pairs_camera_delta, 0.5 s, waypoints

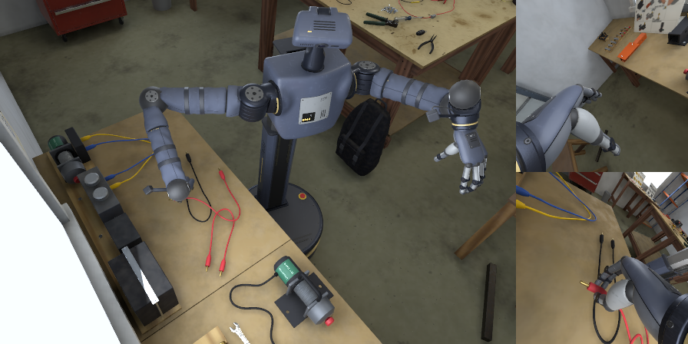R -297 94 1403, -9 61 79, -7 -79 61, 11, tips 14 33 124, 23 58 126, 6 59 125, -10 43 56, -22 42 51. L 538 5 1027, -5 61 79, -36 -75 56, 96, tips 15 12 123, 21 -106 124, 4 -106 125, -13 -107 122, -28 -104 102. Base. Camera 1248, 5 -61 -79

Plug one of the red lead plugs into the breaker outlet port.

R: position x=-70 y=+49 z=-35 rotation rx=+0.9 ry=-16.9 rz=-21.3 grip=-11 thumb thumb_x=+3 thumb_y=+15 thumb_z=-5 index index_x=-2 index_y=-11 index_z=-4 middle middle_x=+0 middle_y=-6 middle_z=-3 ring ring_x=+0 ring_y=+0 ring_z=+0 little little_x=+0 little_y=+0 little_z=+0 | L: position x=+0 y=+0 z=+0 | base forward=+0 left=+0 turn_left=+0.0
